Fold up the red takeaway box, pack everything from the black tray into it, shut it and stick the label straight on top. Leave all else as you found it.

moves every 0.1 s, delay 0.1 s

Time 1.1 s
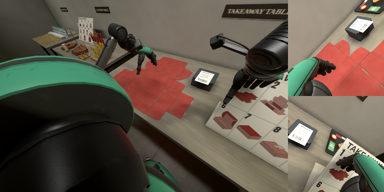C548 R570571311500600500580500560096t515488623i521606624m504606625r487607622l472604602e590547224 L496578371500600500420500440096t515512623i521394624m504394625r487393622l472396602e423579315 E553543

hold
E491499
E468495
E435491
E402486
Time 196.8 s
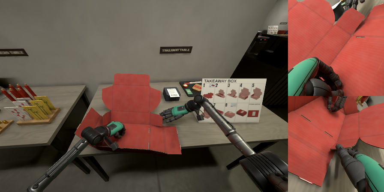C539 R551640354500600501402500519029t555604574i526642599m504653602r482645597l461621588e589589272 L466643334507599512449514415005t515463625i521443625m504443625r487442622l473441609e404598237 E495535

R496496486i502503494
R495496487i502503493
R494497488i502503492 Lt501505501
R492498489500501501500i502503493
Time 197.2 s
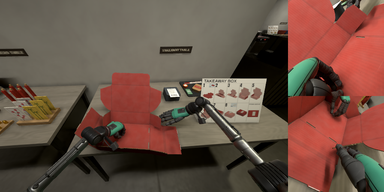C539 R550638349500600501402500519030t555604574i526644596m504653602r482645597l461621588e592590267 L466643334507599512449514415005t515463625i521443625m504443625r487442622l473441609e404598237 E495535

R490498489i502505492
R489498490499501500500i502502498
R489498491499501500500
R488498492500502500500i501499502
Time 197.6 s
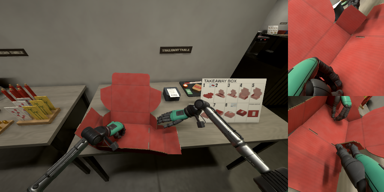C539 R545637343500600501402500521031t555604574i528647590m504653602r482645597l461621588e594592262 L466643334507599512449514415005t515463624i521443625m504443625r487442622l473441609e404598237 E495535

R488499493500502500500i501499502
R487499494500503500500i501499502
R485500494499504500500i500499502
R485500495499504500500i500499502
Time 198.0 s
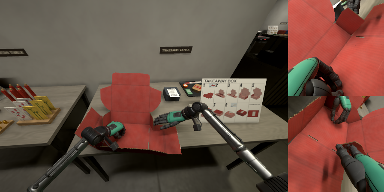C539 R539636340500600501403500526030t555604574i528645593m504653602r482645597l461621588e593593259 L466643334507599512449514415005t515463624i521443625m504443625r487442622l473441609e404598237 E495535

R485500495500504500500i500499502 Lt500505502
R485501496500505500500i499498504m501499502
R485501497500505500500
R485502497500505500500i499499502m501500501
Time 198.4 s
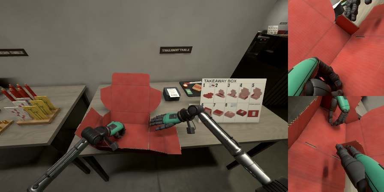C539 R534636337500600501405500532029t555604574i527644596m504652603r482645597l461621588e593595258 L466643334507599512449514415005t515463624i521443625m504443625r487442622l473441609e404598237 E495535

R485503498500506500500m501502498l500499500
R485503499500507500500
R484503500500507500500
R484505500500507500500m501502498l499504495
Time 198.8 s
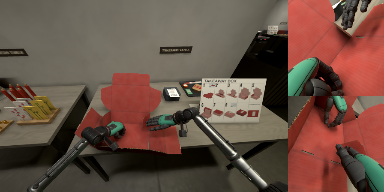C539 R526637336500600501410500543029t555604574i527643597m504653603r482645597l461618591e589598256 L466643334507599512449514415005t515463625i521443625m504443625r487442622l473441609e404598237 E495535

R485506501499507500500m501502498
R485507502499507500500m501502497l499504495 Lt501506501
R487506503500506500500m500501499
hold
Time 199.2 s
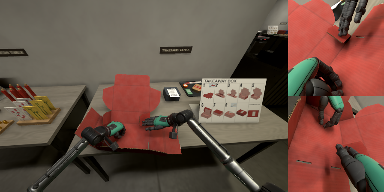C539 R521639336500600500414500551030t555604574i527643597m505654601r482645597l461620588e586599255 L466643334507599512449514415005t515463624i521443625m504443625r487442622l473441609e404598237 E495535

R498502501500501500500m500501498
hold
R500501502
hold
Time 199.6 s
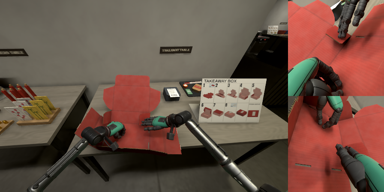C539 R520639336500600501415499553029t555604574i527643597m505653603r482645597l461620588e585600255 L466643334507599512449514415005t515463624i521443625m504443625r487442622l473441609e404598237 E495535

R499501502
R494504503500503500500m499502496
R489507504500506500500m499502495
R490507504499505500500
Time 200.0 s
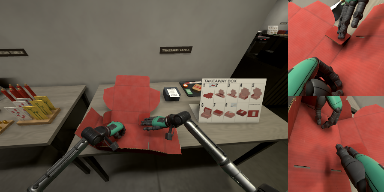C539 R517640337500600501417499556030t555604574i527643597m504653603r482645597l461620588e583601255 L466643334507599512449514415005t515463624i521443625m504443625r487442622l473441609e404598237 E495535

R493506504500503500500m500502495
R496504503500502500500m500502495
Rm500504493
Rm500500499 Lt501505502
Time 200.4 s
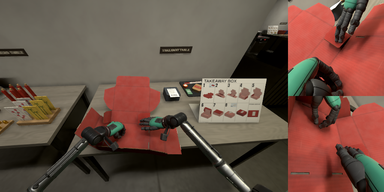C539 R516642337499600501419499559030t555604574i527643597m504655597r482645597l461620588e581602255 L466643334507599512449514415005t515463624i521443625m504443625r487442622l473441609e404598237 E495535

Rm500499502
Rm500498505
Rm500498505
Rm500498504
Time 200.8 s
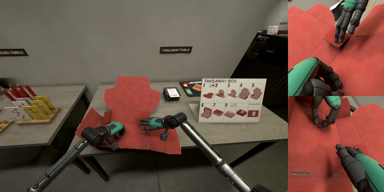C539 R516642337499600501419499559031t555604574i527643597m504656598r482645597l461621588e581602255 L466643334507599512449514415005t515463624i521443625m504443625r487442622l473441609e404598237 E495535

Rm500498503
Rm500500501 Lt500506502
Rm500498502
Rm500498502
Rm500498502
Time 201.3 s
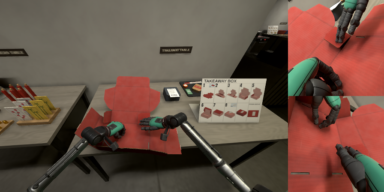C539 R516642337499600501419499559030t555604574i527643597m504654601r482645597l461621588e581602255 L466643334507599512449514415005t515463625i521443625m504443625r487442622l473441609e404598237 E495535

Rm500498502
Rm500498503
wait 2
Rm499500500
Lt501506501
Rm500501499
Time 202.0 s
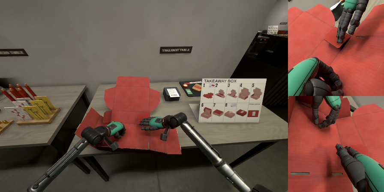C539 R516642337499600501419499559029t555604574i527643597m504652604r482645597l461621588e581602255 L466643334507599512449514415005t515463625i521443625m504443625r487442622l473441609e404598237 E495535

Rm500501498
Rm500501498
Rm500501498
hold
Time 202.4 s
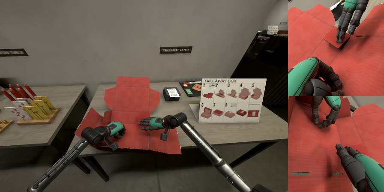C539 R516642337499600501419499559029t555604574i527643597m505653602r482645597l460621588e581602255 L466643334507599512449514415005t515463624i521443625m504443625r487442622l473441609e404598237 E495535

hold
Rm499501499
hold
Rl500499500
Rm500501500
Rm500500501 Lt501506502
Rm500499502l499504495
Rm500500501
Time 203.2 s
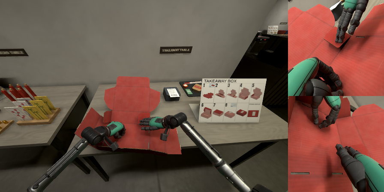C539 R516642337499600501419499559030t555604574i527643597m504655601r482645597l461618591e581602255 L466643334507599512449514415005t515463624i521443625m504443625r487442622l473441609e404598237 E495535

hold
hold
Rm500499501
Rm500500499
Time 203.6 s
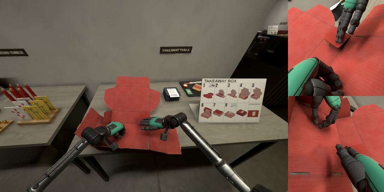C539 R516642337499600501419499559030t555604574i527643597m504653603r482645597l460621588e581602255 L466643334507599512449514415005t515463624i521443625m504443625r487442622l473441609e404598237 E495535

Rm500499500
Rm500501498
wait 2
Rm500503496
Rm500503495
Rm500503494
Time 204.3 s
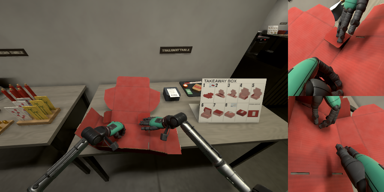C539 R516642337499600501419499559028t555604574i527643597m504651605r482645597l460621588e581602255 L466643334507599512449514415005t515463624i521443625m504443625r487442622l473441609e404598237 E495535

Rm500504494
Rm500503494
Rm500501496
Rm500502495
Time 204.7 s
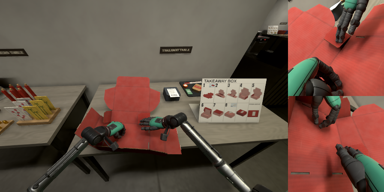C539 R516642337499600501419499559030t555604574i527643597m504654599r482645597l460621588e581602255 L466643334507599512449514415005t515463624i521443625m504443625r487442622l473441609e404598237 E495535

Rm500500499
hold
Rm500499502
Rm500499503l500499500
hold
Rm500499503
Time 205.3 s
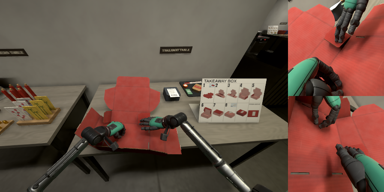C539 R516642337499600501419499559030t555604574i527643597m505655598r482645597l460621588e581602255 L466643334507599512449514415005t515463624i521443625m504443625r487442622l473441609e404598237 E495535

Rl499504495
Rm500499502
hold
Rm500498502
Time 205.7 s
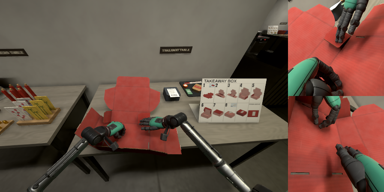C539 R516642337499600501419499559030t555604574i527643597m505654600r482645597l461620589e581602255 L466643334507599512449514415005t515463624i521443625m504443625r487442622l473441609e404598237 E495535

hold
Rm499498502
Rm499498503
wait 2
Rm499500500
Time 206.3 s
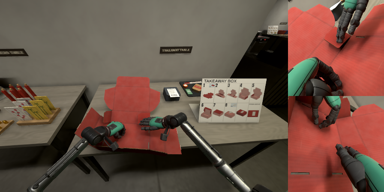C539 R516642337499600501419499559029t555604574i527643597m504653603r482645597l460621588e581602255 L466643334507599512449514415005t515463624i521443625m504443625r487442622l473441609e404598237 E495535

Rm500501499
hold
Rm500501499
Rm500501499
hold
hold
Rm500501499
Rm500501498
Rm500500499
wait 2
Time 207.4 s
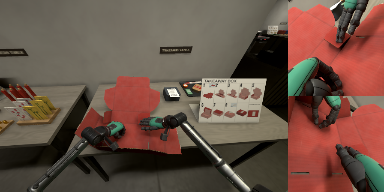C539 R516642337499600501419499559030t555604574i527643597m504654601r482645597l460621588e581602255 L466643334507599512449514415005t515463624i521443625m504443625r487442622l473441609e404598237 E495535

Rm500499501
hold
Rm500500501
hold
Rm500499501
Rm500499500l500499500
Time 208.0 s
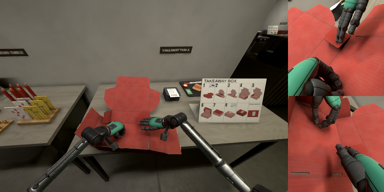C539 R516642337499600501419499559030t555604574i527643597m504654602r482645597l460621588e581602255 L466643334507599512449514415005t515463624i521443625m504443625r487442622l473441609e404598237 E495535

hold
Rm500500501
Rm500499502l499504495
Rm500500501
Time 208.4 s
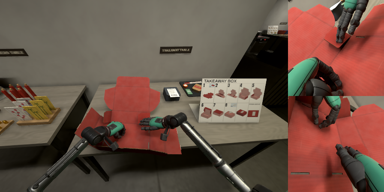C539 R516642337499600501419499559030t555604574i527643597m504653602r482645597l461619590e581602255 L466643334507599512449514415005t515463624i521443625m504443625r487442622l473441609e404598237 E495535

Rm500501499
Rm500501499
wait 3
Rm500500499
hold
Rl500502497
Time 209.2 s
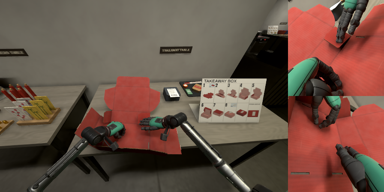C539 R516642337499600501419499559030t555604574i527643597m505654602r482645597l460621588e581602255 L466643334507599512449514415005t515463624i521443625m504443625r487442622l473441609e404598237 E495535

Rm500499500
Rm500499501
Rm500498502
hold
R501501501
R504499501500498499500m499498502
R508497501500496499500
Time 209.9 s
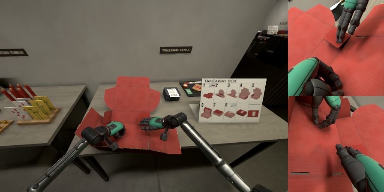C539 R516642337500600501419499559029t555604574i527643597m505652603r482645597l461620588e582602254 L466643334507599512449514415005t515463624i521443625m504443625r487442622l473441609e404598237 E495535

R512495501499494500500m499499502 Lt500506501
R514494500499492500500
R515494499500492500500
R515494499500492500500m500502498
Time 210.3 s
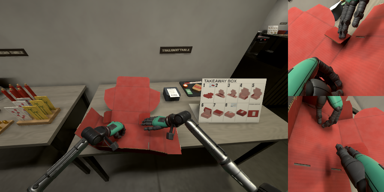C539 R521639336500600501414499550029t555604574i527643597m504651604r482645597l461620588e587599255 L466643334507599512449514415005t515463624i521443625m504443625r487442622l473441609e404598237 E495535

R516495501499492500500 Lt500505502
R518496505499492500500m501502498e507495504
R519498506499493500500
R519499506499493500500 Lt501505502
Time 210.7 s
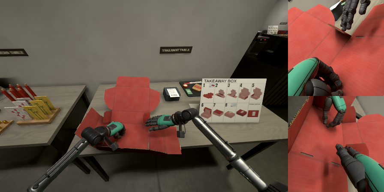C539 R529636336499600501408499539030t555604574i527643597m504653602r482645597l461621588e591597256 L466643334507599512449514415005t515463624i521443625m504443625r487442622l473441609e404598237 E495535

R519498506499493500500
R518496505500493499500
R513488504500495499500
R507480503499497500500
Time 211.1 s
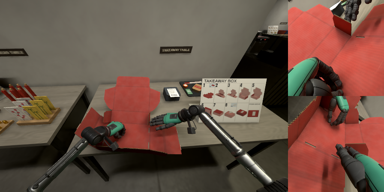C539 R536635338500600501405499531030t555604574i527643597m505653602r482645597l461621588e593594257 L466643334507599512449514415005t515463624i521443625m504443625r487442622l473441609e404598237 E495535

R502473502
R498471502
R494474504500499500500
R489478509500498500500
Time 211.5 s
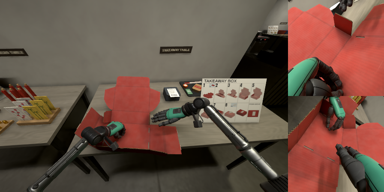C539 R537624338500600501404499528030t555604574i527643597m505653602r482645597l461621588e596591260 L466643334507599512449514415005t515463624i521443625m504443625r487442622l473441609e404598237 E495535

R478485514499496500500
R470491518499495500500
R466493519500494500500
R466493518500494500500
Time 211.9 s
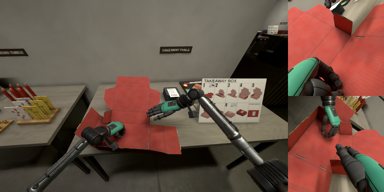C539 R529617343500600501403500523030t555604574i527643597m505653602r482645597l461621588e590590269 L466643334507599512449514415005t515463624i521443625m504443625r487442622l473441609e404598237 E495535

R466493517500494500500
R467494517500494500500 Lt501506501
R474495514500496500500
R483496511500497500500
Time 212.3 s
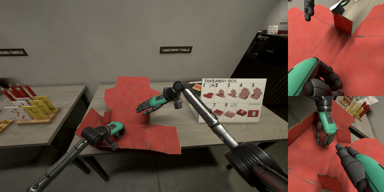C539 R513613351500600500401500513030t555604574i527643597m505653602r482645597l461621588e577587283 L466643334507599512449514415005t515463624i521443625m504443625r487442622l473441609e404598237 E495535

R491498507
R497500503
hold
Rl500499500
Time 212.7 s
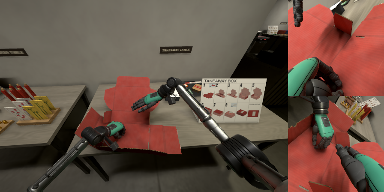C539 R509612352500600500401500511030t555604574i527643597m505653602r482645597l461621588e575586285 L466643334507599512449514415005t515463624i521443625m504443625r487442622l473441609e404598237 E495535

Rl499503497
Rt511492504i499495505m500498502 Lt501505502
Rt523467521i497484516m500490510r501494506l500503497
Rt514438538i496475521m499475518r503483514l503496505
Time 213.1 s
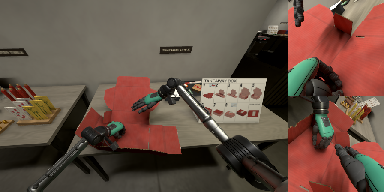C539 R510612352500600501401500511034t566595579i526638603m505650605r483644599l460622586e575586284 L466643334507599512449514415005t515463624i521443625m504443625r487442622l473441609e404598237 E495535

R500501502500500500500t480414545i495469521m499461519r504477518l507489511
Rt441413531i497477513m500464513r504475516l509486513
Rt446443513i498486506m500478505r502480510l507490508 Lt500505502
Rt466470499i500495502r501485506l504495504
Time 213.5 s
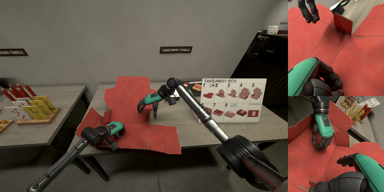C539 R510612352500600501401500511089t538506626i521609623m504611625r487618618l468611598e575587284 L466643334507599512449514415005t515463624i521443625m504443625r487442622l473441609e404598237 E495535

Rt488489497l503495503
Rt495495498
hold
hold
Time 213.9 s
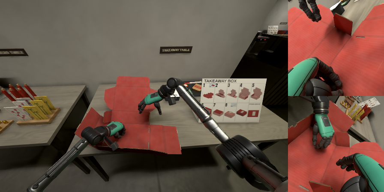C539 R510612352500600501401500511096t515488623i521606624m504607625r487607622l472604602e575587284 L466642334507599512449514415005t515463625i521443625m504443625r487442622l473441609e404598237 E495535

R499503503498500500500t500503501i500497501m500496500r500496500l500498502
R499505505495500500500t500508502i500498501m500497500r500497500l500499501
R499506507492500500500t500510502i500493501m500495500r500492500l500495503
R498507508491500500500t500510501i500491501m500493500r500493500l500493504 Lt501506501
